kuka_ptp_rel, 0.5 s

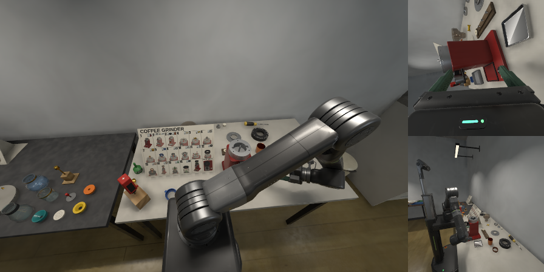R joints 76 66 69 44 97 -61, 268 -394 162, 53 74 -42, -18 -39 -90, 110. Torso joints 535. Base. Camera -90 -10 816, 69 -6 -72, -8 -100 0

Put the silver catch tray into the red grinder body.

PTP_REL {A1 -3.50, A2 3.64, A3 -8.53, A4 -3.93, A5 1.74, A6 21.93}
